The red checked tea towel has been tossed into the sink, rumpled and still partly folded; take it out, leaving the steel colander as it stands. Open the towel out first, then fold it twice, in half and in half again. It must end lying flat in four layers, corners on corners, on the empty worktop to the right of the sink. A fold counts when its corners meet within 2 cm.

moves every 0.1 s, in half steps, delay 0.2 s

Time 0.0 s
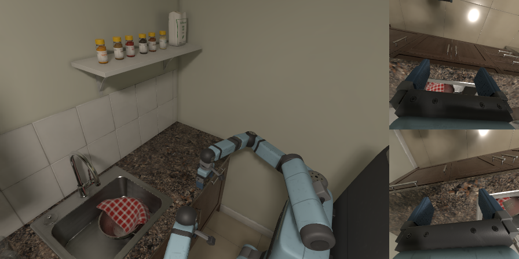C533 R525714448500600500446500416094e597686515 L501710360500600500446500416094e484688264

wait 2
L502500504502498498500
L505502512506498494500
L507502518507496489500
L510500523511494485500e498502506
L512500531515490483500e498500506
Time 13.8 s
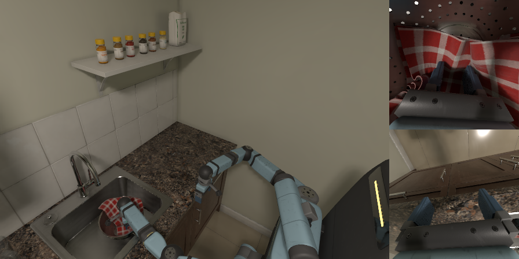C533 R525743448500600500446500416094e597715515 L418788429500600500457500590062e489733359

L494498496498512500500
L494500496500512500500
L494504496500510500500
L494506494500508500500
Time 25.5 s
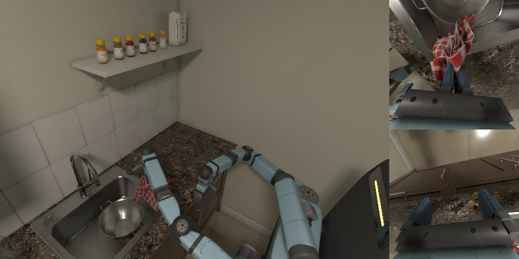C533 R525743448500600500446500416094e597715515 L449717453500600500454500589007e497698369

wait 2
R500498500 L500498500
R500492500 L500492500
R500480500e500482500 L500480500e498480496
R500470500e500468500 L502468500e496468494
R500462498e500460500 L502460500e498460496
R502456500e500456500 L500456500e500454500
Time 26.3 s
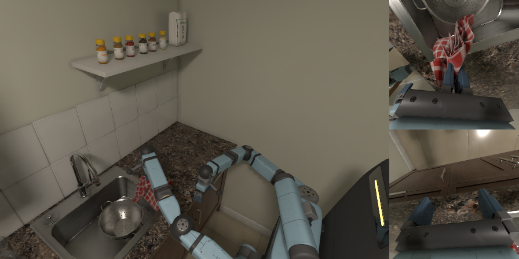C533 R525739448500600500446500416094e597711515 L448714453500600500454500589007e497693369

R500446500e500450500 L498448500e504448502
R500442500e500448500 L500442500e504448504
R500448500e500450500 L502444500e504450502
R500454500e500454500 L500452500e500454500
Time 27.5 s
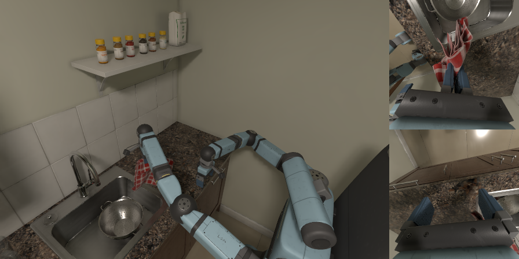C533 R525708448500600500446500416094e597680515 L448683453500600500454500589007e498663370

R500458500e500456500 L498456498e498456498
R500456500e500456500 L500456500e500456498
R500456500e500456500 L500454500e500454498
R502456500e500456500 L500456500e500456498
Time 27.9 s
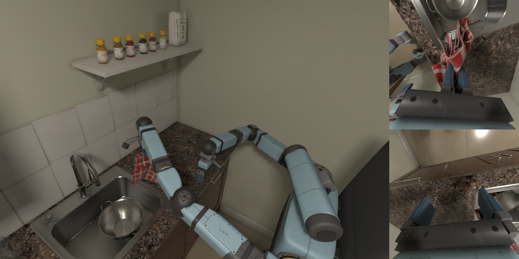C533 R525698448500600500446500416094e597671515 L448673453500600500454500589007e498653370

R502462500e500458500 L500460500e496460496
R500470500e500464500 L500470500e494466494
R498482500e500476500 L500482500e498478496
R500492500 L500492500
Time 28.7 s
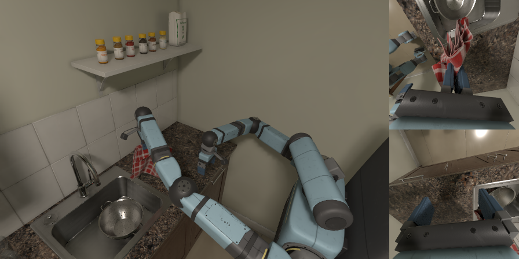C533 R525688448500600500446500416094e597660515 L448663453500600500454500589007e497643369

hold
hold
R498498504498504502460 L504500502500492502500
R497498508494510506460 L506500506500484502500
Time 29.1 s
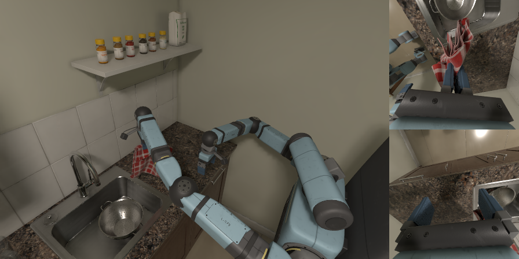C533 R525688448500600500446500416094e597660515 L448663453500600500454500589007e498643370

R497496512491516511460 L509500507502476502500
R495496516487522513461 L513500511502468502500
R493494519485524515500 L515502511500464502500
R493494519485524515500 L515502511500462502500
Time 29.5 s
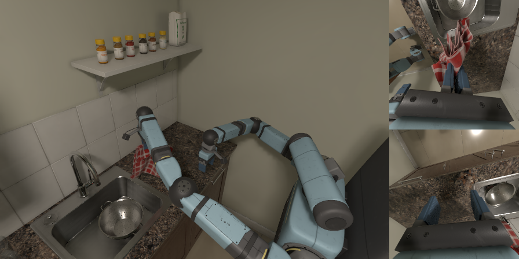C533 R524687450494600495439492421045e602662518 L450663454498600501442499582007e497643369

R493496519485524515500 L515500511502462502500
R493496521485524515500 L513500511502462502500
R493494521485526515500 L513502511502462502500
R493494519485526515500 L515502513500462502500
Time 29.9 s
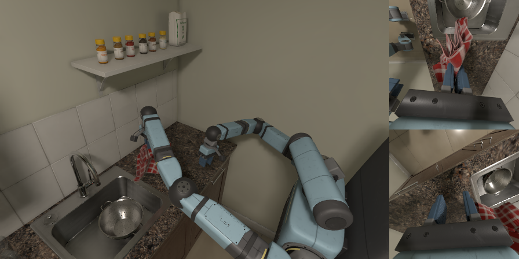C533 R523686454481597486427476436036e609666522 L453663456497600501421497562007e497644370

R493494521485524515500 L515500511500464502500
R493494521485524517500 L515500511502464502500e502494502
R493494521487524517500 L513502511502462502500
R493494521487524515500 L513500511500462502500
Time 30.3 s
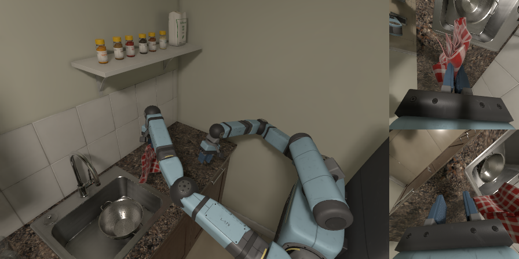C533 R521685459466592480420461454036e616670525 L456664459495600500407495537007e498644371

R491494521485524515500 L515502511500462502500
R492494523485524515500 L513502511502462504500
R493492521485524515500 L513502511502464504500
R493492521485526515500 L515500511502464502500
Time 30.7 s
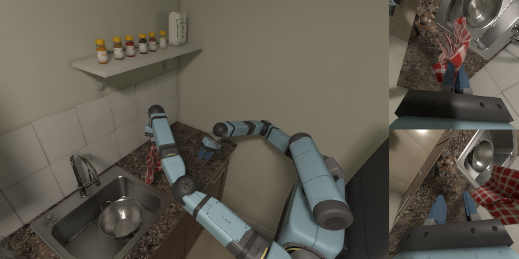C533 R520684464452585479419447474036e622673527 L459664461493600499401493509007e499644373

R491494521483522515500 L517500511502462502500
R487496521479520516500 L515502511502462502500
R483500517475516518500 L513502511502464502500
R481500515471510518500 L513502511504464504500
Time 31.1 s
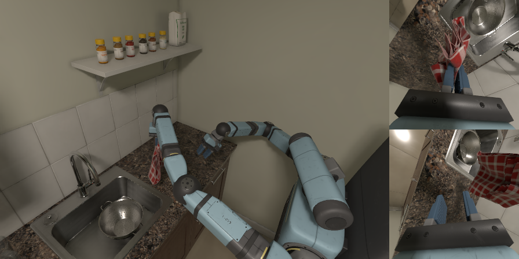C533 R518682468439576478423437496036e628677528 L463665464491600498402491480007e501645374

R479500516469508518500 L515502511504462504500
R477500516469508518500 L517502511504462502500e504496506
R479500516469508520500 L515502511504464502500e505494508
R479500516469508520500 L515502511504464504500
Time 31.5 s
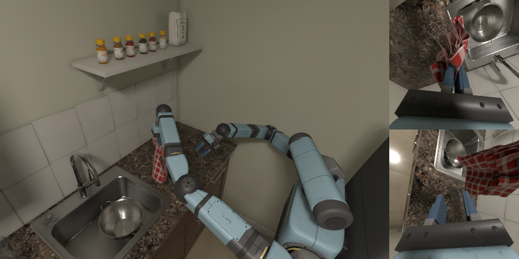C533 R513682472427561469432428517036e633685528 L466665466490599498412490453007e502645376

R479500516469508518500 L515502511504462504500
R479500516467508518500 L515502511504462504500
R479500518467508518500e512534493 L515502511504464504500
R479500518469508518500e507532491 L515504511504464504500
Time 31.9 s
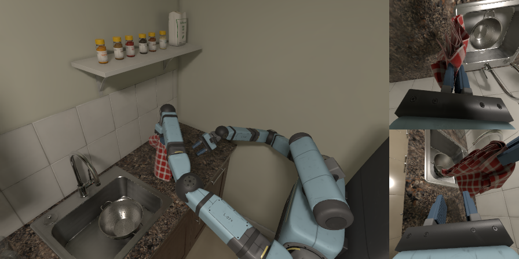C533 R509682475418541461445426539036e637693527 L469666469488599498429490430007e503645377

R479498518469508518500e505536490 L515502511504462504500
R479498518467508520500 L515502511504462502500
R479498518469508520500 L515502511504464502500
R479500520469508518500 L515502511504464504500
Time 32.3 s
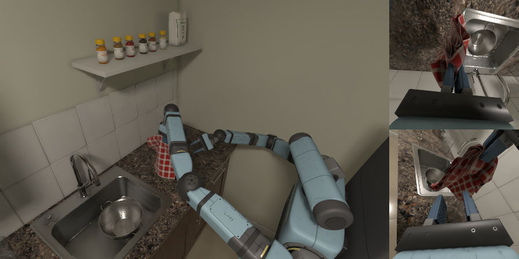C533 R504682479411519459458431559036e638701525 L472667471486599497452491413007e505646379

R479500518467508518500 L515502511504462504500
R481500517467508518500 L515502511504462504500e511496509
R481498517469508518500 L515502511504464504500e511492509
R481498519471508518500 L513502509504466504500
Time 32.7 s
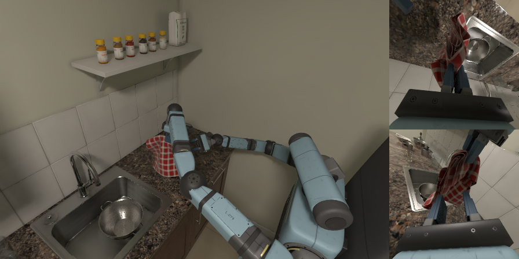C533 R499682483407496462471443577036e636712520 L476667474484599496479493402007e507646382

R485500515477506516500 L511502507504472502500
R491502511485504509500 L508500505502482502500
R496500504492502505500 L504500502500490502500
hold
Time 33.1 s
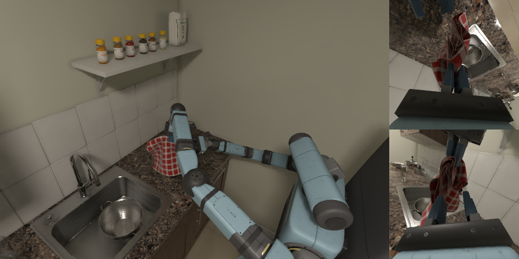C533 R496682487407479469481456588036e633725511 L478668476483598495502496400007e509646383

L500498500
hold
hold
hold
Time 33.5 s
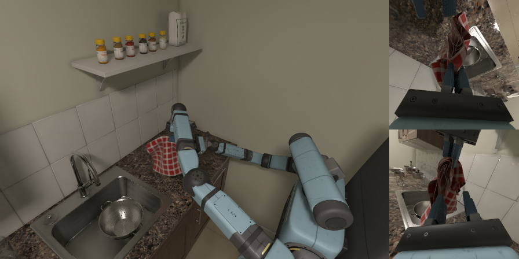C533 R496681487407477470482458589036e632726510 L479668476483598495505496400007e509645383

hold
hold
hold
hold
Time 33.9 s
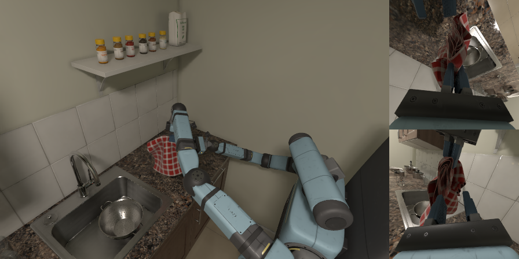C533 R496681487407477470482458589036e632726510 L479668476483598495505496400007e509645383

hold
hold
hold
hold
hold
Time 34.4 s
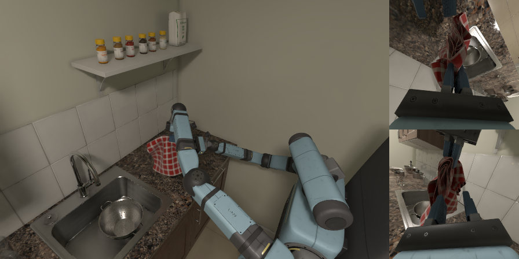C533 R496681487407477470482458589036e632726510 L479668476483598495505496400007e509645383

hold
hold
hold
hold
hold
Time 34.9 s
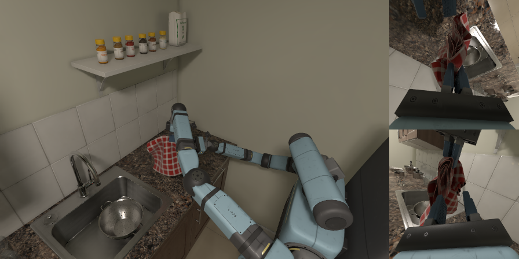C533 R496681487407477470482458589036e632726510 L479668476483598495505496400007e509645383

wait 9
R494498500494500498500
R490494499488498497500
R484490495481496493500
R478488496477494492500
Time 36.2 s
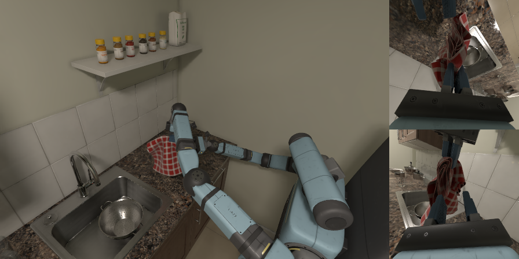C533 R495681487407477471481462591036e631725510 L479668476483598495505496400007e509645383

R480488495481494493500
R488492495486496495500
R494496498
hold
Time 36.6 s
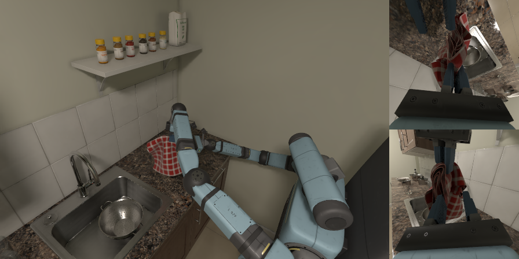C533 R490679486407477470476476594036e628720512 L478668476483598495505496400007e509645383

R500500500
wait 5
R498498502
R494498500
R488496499
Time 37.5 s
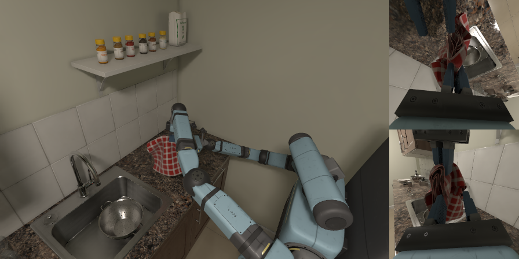C533 R490678486407477471476477594036e627720512 L479668476483598495505496400007e509645383

R484496497
R480496495
R477496494
R477494492
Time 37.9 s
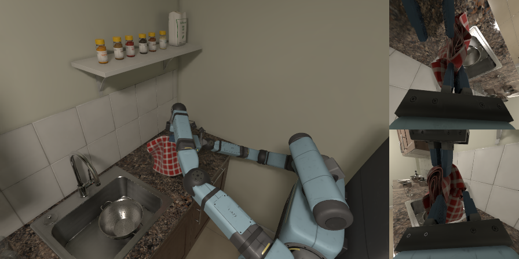C533 R487678486407477471476477594036e624720512 L479668476483598495505496400007e509645383

R482496495
R488496497
R494498498
R498500500
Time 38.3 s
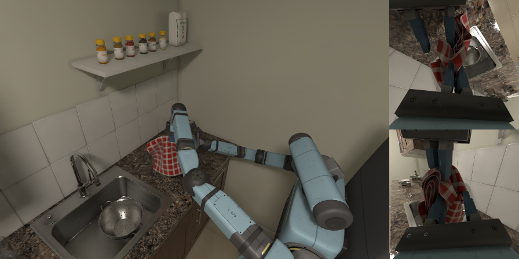C533 R483677485407477471476477594036e620718511 L478668476483598495505496400007e509645383

hold
R500500500500500500464
hold
hold
hold
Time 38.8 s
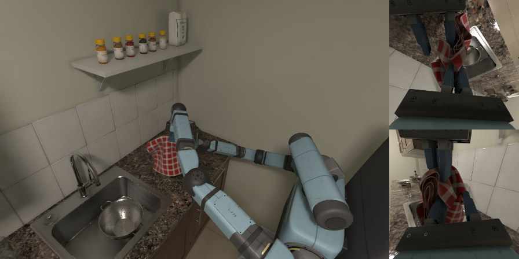C533 R482676485407477470476477594036e620718510 L479668476483598495505496400007e509645383

hold
hold
R502502500
R502502498
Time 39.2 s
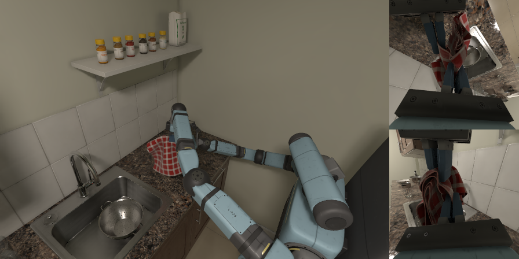C533 R482676485407477471476477594002e620718510 L479668476483598495505496400007e509645383

hold
R500500496
R502500496
R502500496
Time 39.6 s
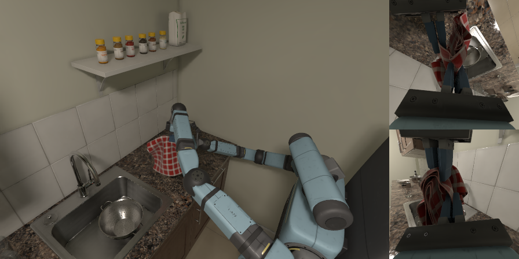C533 R482677484407477471476477594002e620718511 L479668476483598495505496400007e509645383

hold
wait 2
L500500500500500500540
L500500500500500500540
L500500500500500500540
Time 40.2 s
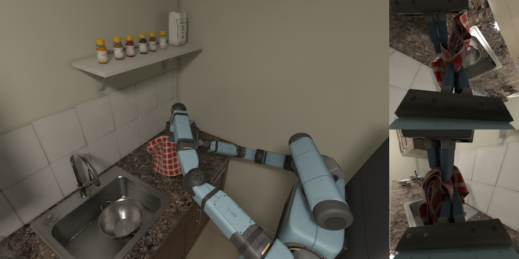C533 R483677484407477471476477594002e620718511 L479668476483598495505496400007e509645383

L500500500500500500539
hold
hold
hold
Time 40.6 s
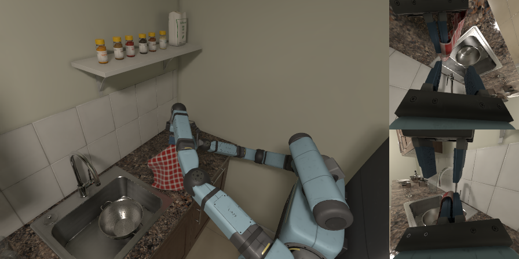C533 R483677484407477471476477594002e620718511 L478668476483598495505496400050e509645383

hold
hold
Re497514488
Re494526478
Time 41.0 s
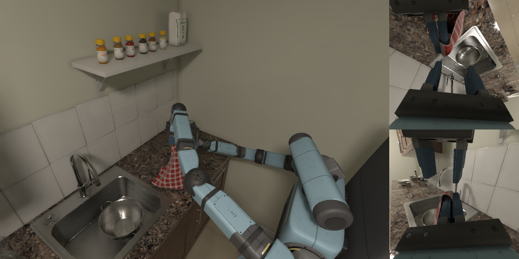C533 R483677484407477471476477594002e620718511 L479668476483598495505496400050e509645383

R502500502 L495498492
R511496507 L488496477
R519490513 L475492456
R530486520 L461488433
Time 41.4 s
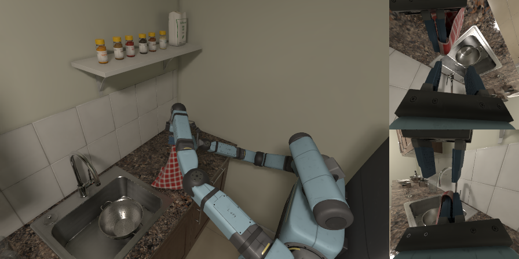C533 R484677484407477471476477594002e620721509 L477667474483598495505496400050e507646381

R536484525 L452486419
R538482525 L452484415
R536472525502502500500e532478526 L460490425502502502500e448502422
R530458520510506497500e532436548 L478502441504508506500
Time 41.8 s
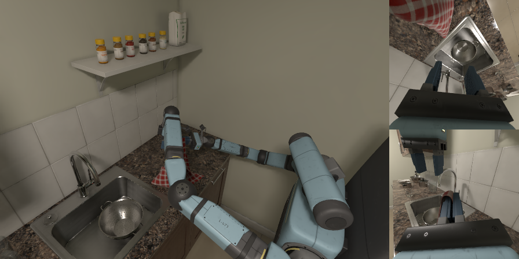C533 R491673489407477471476477594002e627719513 L468664457483598495505496400050e493647365

R521444514516508495500e524418550 L497514462507514510500
R513436509520510493500e504440530 L515524483509516511500
R506434506521512490500e487472509 L524530496509518513500
R506426506523516490500e478480504 L528534500511520517500
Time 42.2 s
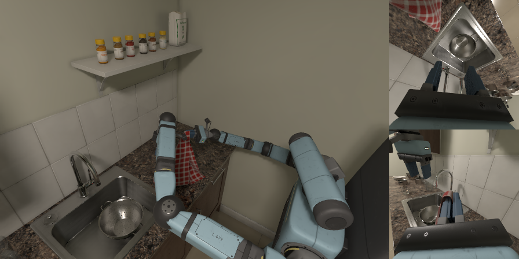C533 R496662492405483474480468593002e632706521 L466667448476597502496501400050e485650352

R507416508525518490500 L532536502513522519500
R508408505527518490500 L534538500513524519500
R508408505529516490500 L536540499514524521500
R509410507529516490500 L536540499514524521500
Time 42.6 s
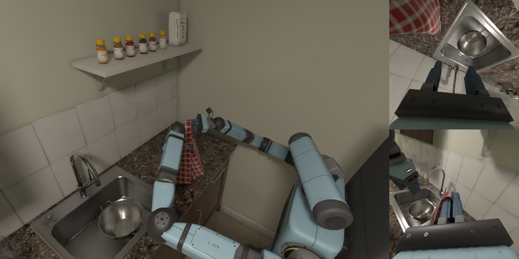C533 R497644494401495484488452587002e626699522 L473675449464592517478509403050e481655344

R509410509529518490500 L536540499513524519500
R509408507529518490500 L536538499515524519500
R508408505529518488500 L536540501515524519500
R510408505529518488500e480412503 L536538499514524521500e490522473
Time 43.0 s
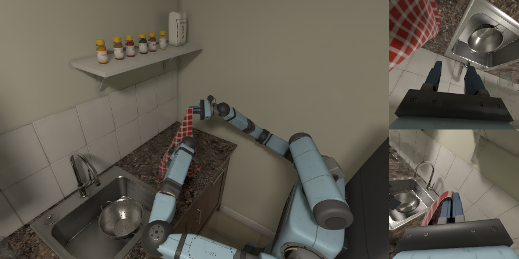C533 R499624496400505497495434575002e620683525 L481683449454582534459514410050e479662337

R511408507529518490500e482410499 L538538499514524521500e492520473
R511408507529516490500e482412495 L540538501513524519500e494524476
R511408507529516490500 L538538501513524519500e497530480
R509406507527518490500 L538538499516524521500e496528478
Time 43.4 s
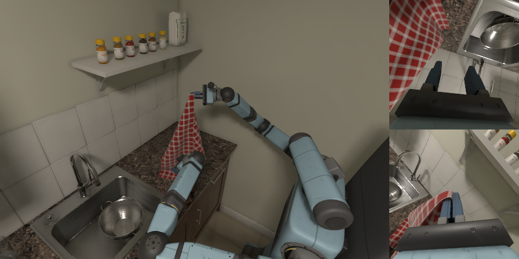C533 R501604497402513512497419559002e615663525 L490692449450570551441516421050e477667332

R508408505527518490500 L538538499516526521500
R510406505529518490500 L540538499514526521500
R513406507529518490500 L540538499514524521500
R513406509529518490500 L540538499513524519500
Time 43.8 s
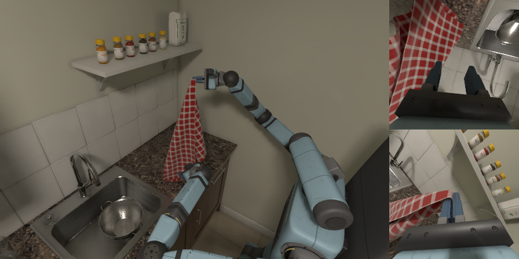C533 R503583499406516529496409540002e611644521 L498700449452555568425513436050e477674327

R511406507529518490500 L540538499513524519500
R511406507529518490500 L540536499516524521500e503534486
R510408505527516490500 L540538499516524521500
R510424505523514492500 L532530500511520515500
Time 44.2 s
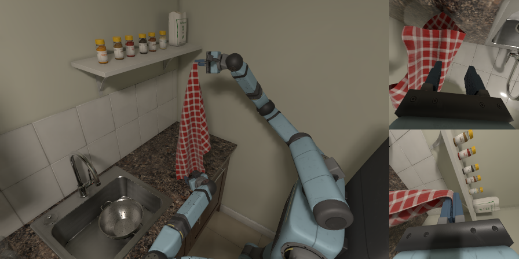C533 R506563501412516545492402520002e609626513 L507708448458540581413506452050e477682324

R508444503518510495500 L524522498507514512500
R504470504510506497500 L514514499505508508500
hold
hold
